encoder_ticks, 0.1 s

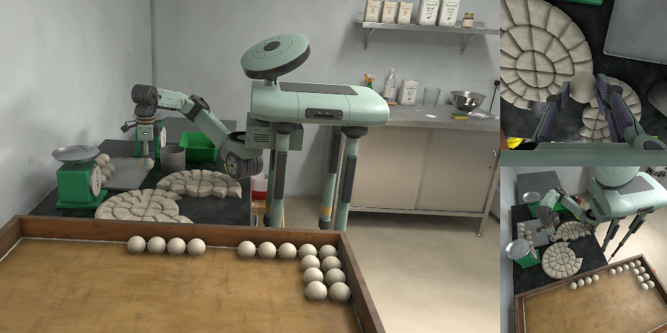R joints 54 110 -60 116 -58 106 63, 578 64 145, 0 1 -100, 16 -99 -1, 44. Torso joints 617. Base. Camera 216 1521 717, -1 -93 -36, -100 -1 6
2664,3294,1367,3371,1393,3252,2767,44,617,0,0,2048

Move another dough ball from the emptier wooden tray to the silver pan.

2722,3295,1330,3303,1351,3258,2795,43,618,0,0,2048
